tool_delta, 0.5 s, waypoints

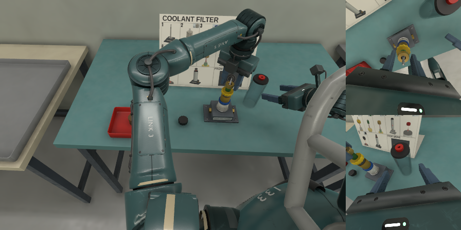R 368 496 476, -39 56 73, 88 -1 47, 80. L 198 457 481, 0 100 0, 74 0 -67, 40. Base. Camera 1483, 0 80 60, 100 0 0

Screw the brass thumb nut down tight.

R500500500501500499500 L500499500500500373500 B500500500
